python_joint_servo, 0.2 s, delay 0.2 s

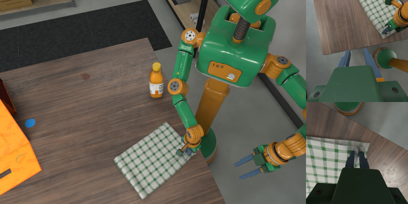R joints 60 -3 -69 49 -127 85 72, 411 -12 17, 1 0 -100, 41 91 0, 12. L joints 92 52 -78 79 99 -79 -23, 473 190 233, 28 -35 -89, -78 -63 0, 35. Torso joints 921. Camera 797 -2 1043, -47 -23 -85, -44 90 0
right.servo_j([1.039, -0.053, -1.212, 0.859, -2.219, 1.484, 1.260])
right.gripper.move(0.012)
left.servo_j([1.613, 0.899, -1.362, 1.387, 1.729, -1.385, -0.397])
left.gripper.move(0.035)
torso.move(0.921)

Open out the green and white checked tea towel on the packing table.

right.servo_j([1.031, -0.043, -1.215, 0.881, -2.225, 1.480, 1.275])
right.gripper.move(0.006)
left.servo_j([1.613, 0.897, -1.362, 1.382, 1.730, -1.386, -0.400])
